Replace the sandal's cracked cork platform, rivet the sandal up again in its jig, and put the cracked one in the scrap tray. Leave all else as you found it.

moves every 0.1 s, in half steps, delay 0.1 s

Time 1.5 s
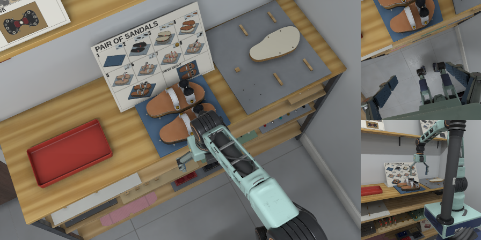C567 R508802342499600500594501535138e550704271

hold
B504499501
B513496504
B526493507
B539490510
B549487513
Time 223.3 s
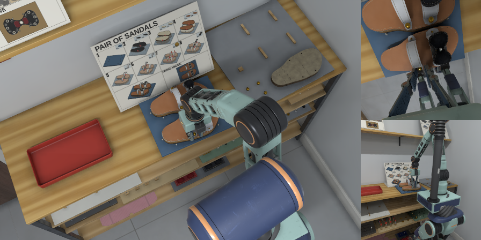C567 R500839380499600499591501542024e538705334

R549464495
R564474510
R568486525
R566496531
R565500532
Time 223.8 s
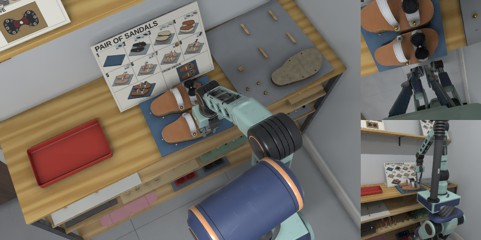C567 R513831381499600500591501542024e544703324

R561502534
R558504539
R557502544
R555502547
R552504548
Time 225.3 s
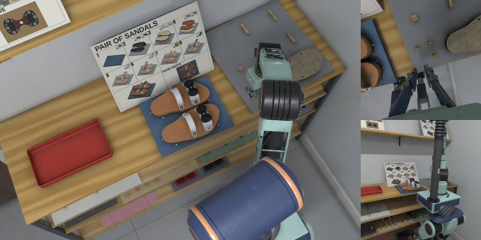C567 R559837418499600499591501542024e550711352

R543532539
R532534527
R520532514
R509520504
hold
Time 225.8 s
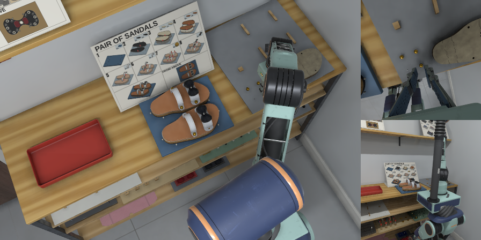C567 R569845426499600499591501542024e555717363

R500500500
hold
hold
R500504500
R500510500
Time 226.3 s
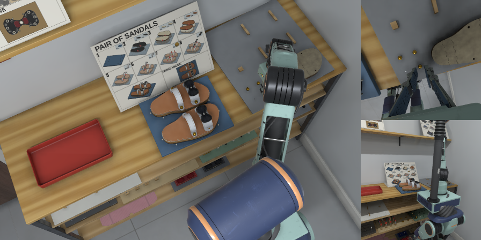C567 R570846427500600500591500542024e555717363

R500512500
R498512499
R498512499
R500510500
R501508498
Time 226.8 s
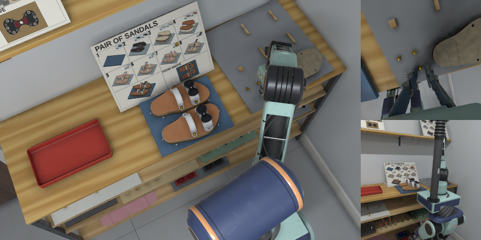C567 R569849427500600500591500542024e555718365

R500506500
R499506502
R499504502
hold
R500500500
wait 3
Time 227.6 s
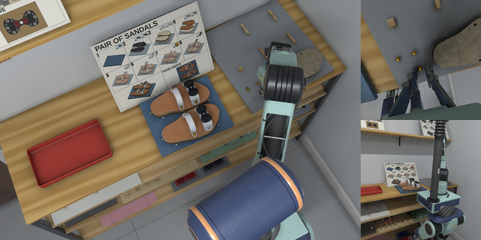C567 R570850427500600500591500542024e555719366

hold
hold
R500500500500500500483
hold
hold
R500500500
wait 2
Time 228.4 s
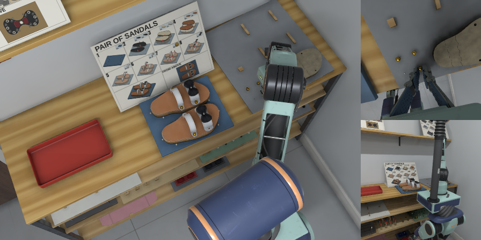C567 R569850427500600500591500542012e555719365

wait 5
R499498497
R499494497
R500490500
hold
hold
